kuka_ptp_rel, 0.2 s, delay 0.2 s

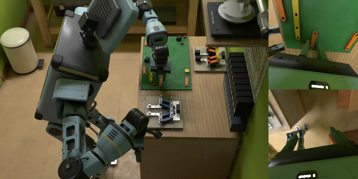R joints 105 87 -66 133 -80 101 -133, 329 -383 222, 0 0 -100, 0 -100 0, 110. L joints 105 43 -98 117 -103 81 -22, 419 176 48, 0 0 -100, 99 -13 0, 27. Torso joints 427. Base. Camera 417 -1182 1563, -7 64 -76, 100 5 -5

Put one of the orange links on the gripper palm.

R: PTP_REL {A1 -0.01, A2 0.04, A3 -0.01, A4 -0.01, A5 0.00, A6 -0.02, A7 -0.05}
L: PTP_REL {A1 -1.35, A2 -0.48, A3 -0.62, A4 -0.81, A5 -1.51, A6 -0.98, A7 0.07}
